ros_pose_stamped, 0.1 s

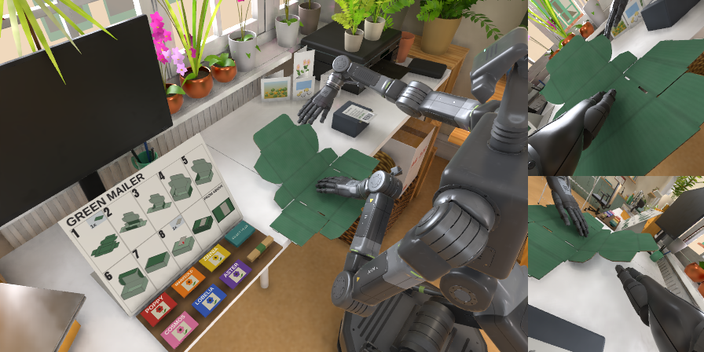R 648 -260 784, 1 11 -99, 10 99 11, 29, tips 56 104 74, 27 143 97, 4 153 102, -17 145 97, -40 123 85. L 380 -11 714, 11 -2 -99, -99 13 -11, 30, tips 55 -104 74, 26 -144 96, 5 -153 102, -17 -144 98, -40 -123 85. Base. Camera 52 760 1609, 48 -54 -69, -76 -65 -2
right_pose: {position: {x: 0.6483, y: -0.2600, z: 0.7844}, orientation: {x: 0.052, y: 0.997, z: 0.056, w: 0.003}}
right_gripper: {position: 0.0294}
right_thumb: {thumb_x: 0.0558, thumb_y: 0.1039, thumb_z: 0.0745}
right_index: {index_x: 0.0265, index_y: 0.1433, index_z: 0.0967}
right_middle: {middle_x: 0.0045, middle_y: 0.1531, middle_z: 0.1021}
right_ring: {ring_x: -0.0175, ring_y: 0.1446, ring_z: 0.0973}
right_little: {little_x: -0.0401, little_y: 0.1228, little_z: 0.0851}
left_pose: {position: {x: 0.3804, y: -0.0114, z: 0.7141}, orientation: {x: -0.658, y: 0.751, z: -0.042, w: 0.034}}
left_gripper: {position: 0.0295}
left_thumb: {thumb_x: 0.0551, thumb_y: -0.1039, thumb_z: 0.0741}
left_index: {index_x: 0.0262, index_y: -0.1437, index_z: 0.0965}
left_middle: {middle_x: 0.0046, middle_y: -0.1531, middle_z: 0.1021}
left_ring: {ring_x: -0.0174, ring_y: -0.1443, ring_z: 0.0975}
left_little: {little_x: -0.0396, little_y: -0.1231, little_z: 0.0854}
base: {forward: 0.0000, left: 0.0000, turn_left: 0.000}

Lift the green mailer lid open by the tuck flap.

right_pose: {position: {x: 0.6486, y: -0.2318, z: 0.7574}, orientation: {x: 0.052, y: 0.997, z: 0.053, w: 0.003}}
right_gripper: {position: 0.0295}
right_thumb: {thumb_x: 0.0558, thumb_y: 0.1043, thumb_z: 0.0744}
right_index: {index_x: 0.0272, index_y: 0.1430, index_z: 0.0965}
right_ring: {ring_x: -0.0175, ring_y: 0.1449, ring_z: 0.0969}
right_little: {little_x: -0.0400, little_y: 0.1226, little_z: 0.0852}
left_pose: {position: {x: 0.3775, y: -0.0112, z: 0.7061}, orientation: {x: -0.657, y: 0.754, z: -0.019, w: 0.015}}
left_gripper: {position: 0.0148}
left_thumb: {thumb_x: 0.0556, thumb_y: -0.1039, thumb_z: 0.0736}
left_index: {index_x: 0.0261, index_y: -0.1436, index_z: 0.0966}
left_middle: {middle_x: 0.0066, middle_y: -0.1335, middle_z: 0.1189}
left_ring: {ring_x: -0.0175, ring_y: -0.1443, ring_z: 0.0975}
left_little: {little_x: -0.0395, little_y: -0.1232, little_z: 0.0855}
